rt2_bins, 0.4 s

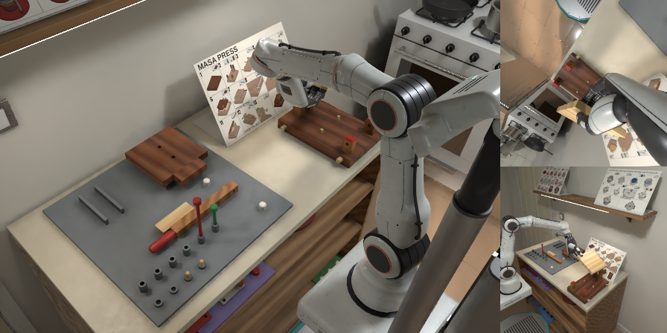R 539 -310 281, 8 -98 -16, -5 16 -99, 19, tips 23 60 172, 29 100 178, 5 101 178, -18 101 173, -38 122 156. Base. Camera -133 670 1070, 50 -50 -71, -70 -71 1

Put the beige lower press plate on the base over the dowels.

0 97 113 123 131 124 133 248 128 128 128 128 128 128 128 128 128 128 128 128 128 128 128 128 128 128
